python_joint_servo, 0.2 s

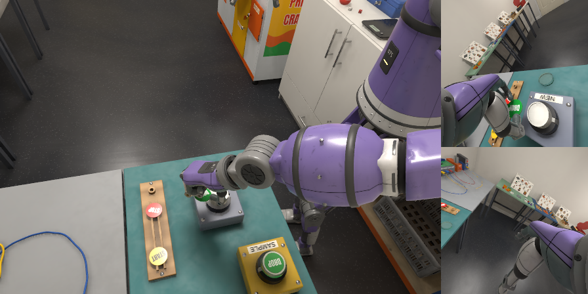R joints 94 49 -66 132 -117 100 -105, 400 -127 341, 0 0 -100, 100 0 0, 96, tips 15 -12 123, 21 106 124, 4 106 125, -13 107 122. L joints 94 63 -115 87 82 -24 1, 512 335 95, 5 9 -99, -89 46 -1, 20, tips 17 -22 107, 17 -71 108, 6 -44 64, -10 -41 58. Torso joints 532. Camera 504 661 649, -4 -65 -76, -100 -1 7
right.servo_j([1.635, 0.854, -1.155, 2.295, -2.036, 1.740, -1.841])
right.gripper.move(0.096)
right.move_thumb(0.015, -0.012, 0.123)
right.move_index(0.021, 0.106, 0.124)
right.move_middle(0.004, 0.106, 0.125)
right.move_ring(-0.013, 0.107, 0.122)
left.servo_j([1.647, 1.099, -2.001, 1.519, 1.427, -0.412, 0.021])
left.gripper.move(0.020)
left.move_thumb(0.017, -0.022, 0.107)
left.move_index(0.017, -0.071, 0.108)
left.move_middle(0.006, -0.044, 0.064)
left.move_ring(-0.010, -0.041, 0.058)
torso.move(0.532)

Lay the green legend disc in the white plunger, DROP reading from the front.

left.servo_j([1.641, 1.152, -1.983, 1.592, 1.560, -0.419, -0.256])
left.gripper.move(0.006)
left.move_thumb(0.017, -0.024, 0.105)
left.move_index(0.018, -0.066, 0.106)
